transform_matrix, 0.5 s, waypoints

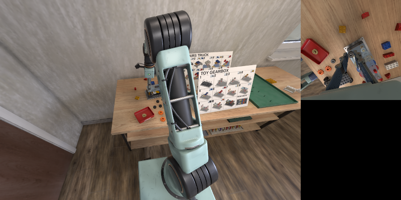R 572 52 101, 0 1 -100, 99 -15 0, 23. Base. Head -8 48. Camera -2 124 604, 66 -9 -74, -14 -99 0
matrix: 0.147 0.989 0.004 0.572 0.989 -0.147 0.008 0.052 0.009 0.002 -1.000 0.101; gripper: 0.023
base: 0.000 0.000 0.000
head: -0.138 0.836

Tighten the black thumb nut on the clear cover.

matrix: 0.894 0.448 0.002 0.572 0.448 -0.894 0.006 0.052 0.004 -0.004 -1.000 0.101; gripper: 0.010
head: -0.136 0.834
